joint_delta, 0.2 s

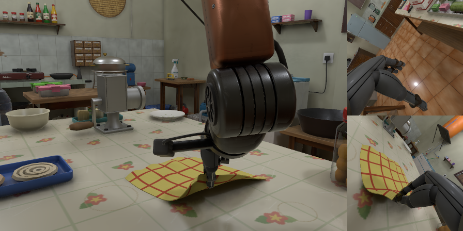R joints 47 37 1 139 74 -70 8, 146 -474 39, -16 -23 -96, -55 -79 28, 0, tips 12 31 106, 15 42 105, 5 38 52, -8 36 47. L joints -43 51 -35 81 -11 26 28, 614 -6 243, 0 0 -100, -100 0 0, 81, tips 13 10 103, 18 -89 104, 3 -89 105, -11 -90 102. Torso joints 107. Camera 437 -160 232, -56 -80 -21, -82 57 1

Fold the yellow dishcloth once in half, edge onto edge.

R487522493516460474523500t502519493i502485493m500500500r500499501
